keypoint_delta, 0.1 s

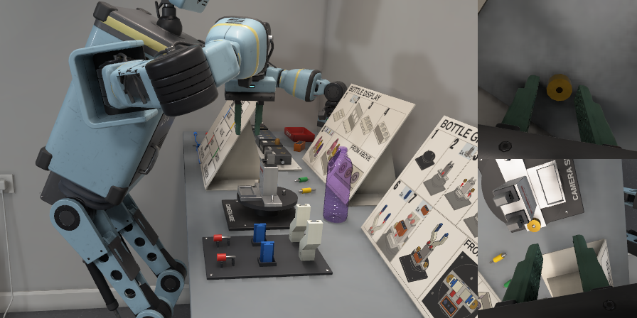R 28 223 1022, -1 100 9, -100 0 -7, 33. L 351 407 1589, 0 100 0, -60 0 80, 39. Base. Camera 425, 1 28 96, 100 -3 0

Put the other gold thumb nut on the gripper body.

R500500500 L500500500523500469477500531 B500500500
